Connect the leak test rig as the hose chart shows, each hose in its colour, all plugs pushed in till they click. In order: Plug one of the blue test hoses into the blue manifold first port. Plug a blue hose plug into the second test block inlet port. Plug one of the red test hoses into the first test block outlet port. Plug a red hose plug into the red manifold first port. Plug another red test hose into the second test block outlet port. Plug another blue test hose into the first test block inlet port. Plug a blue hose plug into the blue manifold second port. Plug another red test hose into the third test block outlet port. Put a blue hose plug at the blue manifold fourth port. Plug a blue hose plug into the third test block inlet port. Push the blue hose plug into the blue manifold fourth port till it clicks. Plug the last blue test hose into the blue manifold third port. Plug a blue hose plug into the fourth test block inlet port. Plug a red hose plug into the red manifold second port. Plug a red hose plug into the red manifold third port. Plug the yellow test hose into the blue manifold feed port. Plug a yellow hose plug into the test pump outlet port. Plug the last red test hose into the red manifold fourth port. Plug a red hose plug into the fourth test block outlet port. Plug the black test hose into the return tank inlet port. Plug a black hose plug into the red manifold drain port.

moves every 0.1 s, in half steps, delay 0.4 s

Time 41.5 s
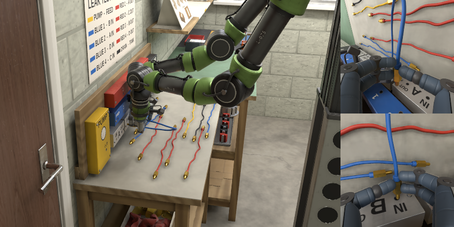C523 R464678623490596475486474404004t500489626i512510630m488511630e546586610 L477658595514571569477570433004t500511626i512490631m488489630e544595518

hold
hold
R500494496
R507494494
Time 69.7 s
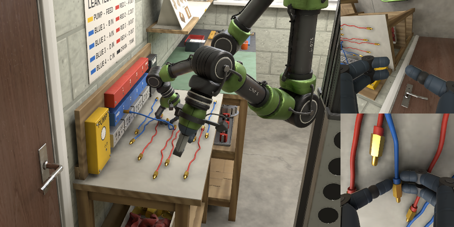C523 R499689654494600500401494485012t500484627i512512631m488514631e553588623 L506618470485590542464534413024t500521630i512480630m488480631e585602502

R504456500i500491495m500490494
R505444498t500509496i500492496m500491495
R503454497t500505498i500494497m500493496
Rt500506498i500493497m500492496
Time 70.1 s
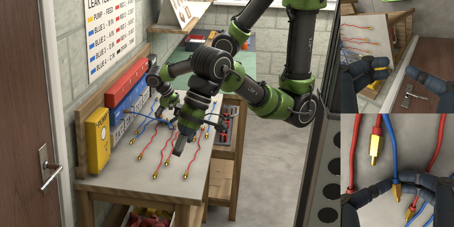C523 R498688654494600499401494485009t500485627i512510629m488512630e554589623 L505618470485590541464534413024t500521630i512480630m488480631e584602502

R503492499t500506498
hold
Rm500492496
hold
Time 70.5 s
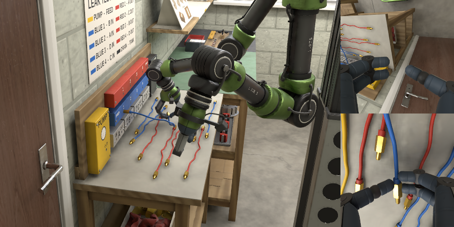C523 R499681654493600499401493485007t500487626i512510630m488512630e559592621 L505618470485590542464534413024t500521630i512480630m488480631e585602502

R503502499
R503506499
R503516499
R500526500500498500500
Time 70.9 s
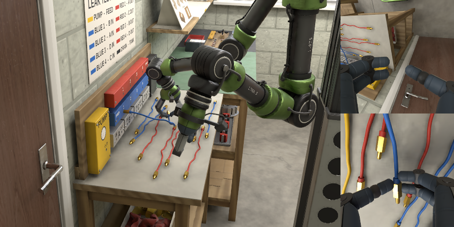C523 R499680654494600499401494485007t500487627i512510630m488512630e560593621 L505618470485590542464534413024t500521630i512480630m488480631e585602502

R500530500
R500526500
R501518498t500505498i500495497m500494497
Rt500498500i500503499m500502499
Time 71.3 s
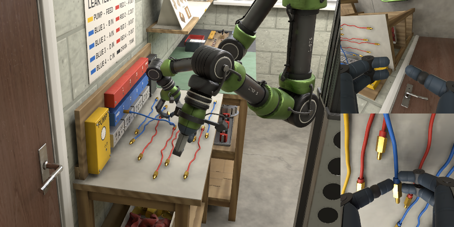C523 R499681654494600499401494485007t500487627i512510630m488512631e559592621 L505618470485590542464534413024t500521630i512480630m488480631e585602502

R503502499t500490502i500513500m500510500
Rt500487502i500514500m500513500
Rt500488502i500514501m500513500
Rt500494501i500507501m500507500
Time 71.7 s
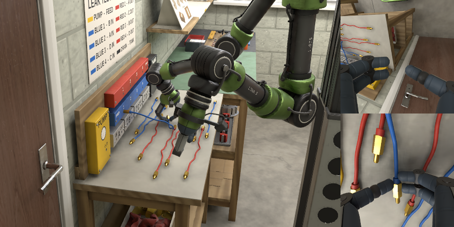C523 R499686654494600499401494484007t500487627i512510630m488512631e556591622 L505618470485590542464534413024t500521630i512480630m488480631e585602502

hold
Ri500501500
R502490501t500501500i500499500m500499500
R500474500t500504499i500497499m500497499
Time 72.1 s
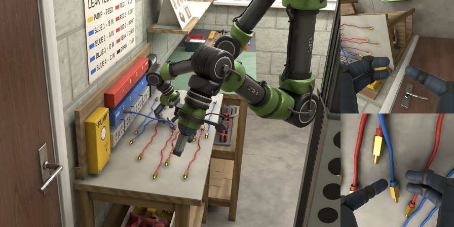C523 R499686654494600499401494484030t500475629i512522630m488523631e556590622 L505618470485590542464534413024t500521630i512480630m488480631e585602502

R502458501t500505500i500495500m500495500
R503446499t500505500i500495500m500495500
R504452500t500502499i500498499m500498499
R504470500t500507497i500494498m500495498
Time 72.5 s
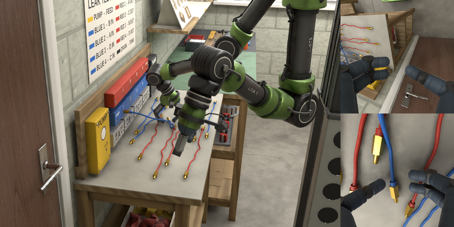C523 R499686654494600499401494484035t500473629i512525631m488526631e556591622 L505618470485590542464534413024t500521630i512480630m488480631e585602502

Rt500502500i500499500m500499500
Rt500504499i500497500m500497500
Rt500497502i500502501m500501501
Rm500501501
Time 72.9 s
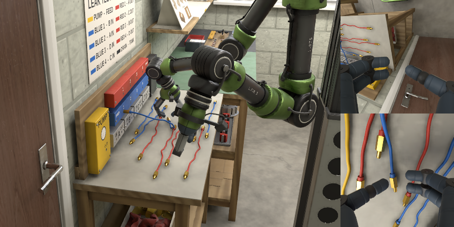C523 R499678654493600499401493484025t500478629i512521630m488521630e560593620 L505618470485590542464534413024t500521630i512480630m488480631e585602502

R502502501
R506528511500496500500
R511556520500494500500
R510564517500494500500
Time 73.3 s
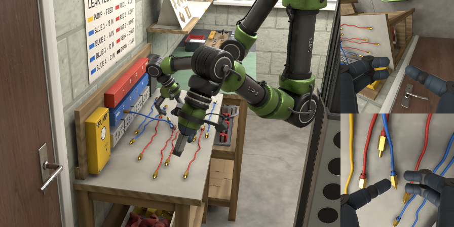C523 R499677654494600499401494484021t500481628i512519630m488519630e561593620 L505618470485590542464534413024t500521630i512480630m488480631e585602502

R505554509
R501536503
R503522499
R503512499
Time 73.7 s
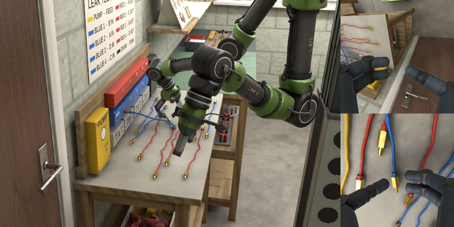C523 R500683656494600499402494482024t500479629i512520630m488520630e559592622 L505618470485590542464534413024t500521630i512480630m488480631e585602502

hold
hold
Rt500501503i500496500m500496500
Rt500502502m500495500
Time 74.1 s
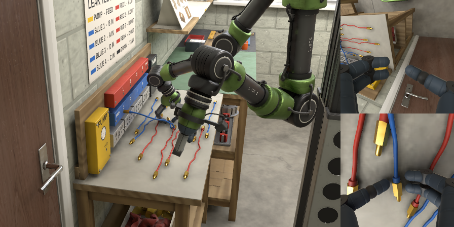C523 R500689657494600499402494481023t500480628i512520630m488520630e554589624 L505618470485590542464534413024t500521630i512480630m488480631e585602502

Ri500495500m500495500
Rt500502502i500495500m500495500
Rt500502502i500496500m500495500
R499508497i500495500m500495500
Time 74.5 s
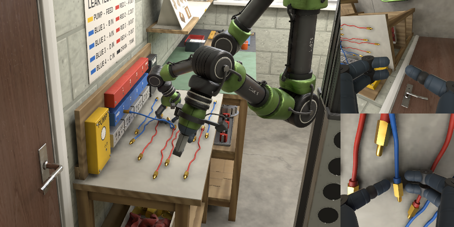C523 R500689657495600499402495481020t500481627i512518630m488518631e554588624 L505618470485590542464534413024t500521630i512480630m488480631e585602502

Rt500497503i500495501m500499500
Rm500501500
Rt500500501i500499499m500498499
Rt500506498i500496497m500493497
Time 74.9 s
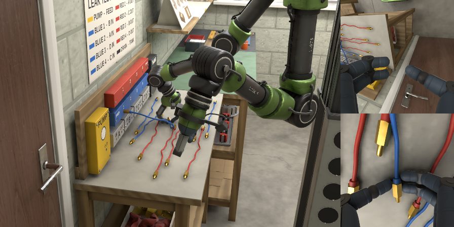C523 R500689657495600499402494481011t500484627i512513630m488513631e554589624 L505618470485590542464534413024t500521630i512480630m488480631e585602502

Rt500511495i500493495m500489495
Rt500512495i500492495m500490495
Rt500510495i500491495m500490495
R503502497
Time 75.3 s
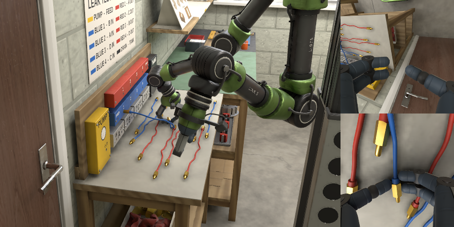C523 R500689657494600499402494481011t500484627i512510631m488512631e554589624 L505618470485590542464534413024t500521630i512480630m488480631e585602502

R505498498
R503492497
R503488497
R501480498t500506498i500494497m500492497
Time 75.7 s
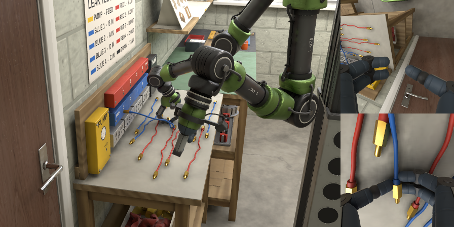C523 R500689657494600499402494481007t500486626i512510629m488511630e554589624 L505618470485590542464534413024t500521630i512480630m488480631e585602502

R503472499m500493496
R503456499m500493496
R504446500
R504456500
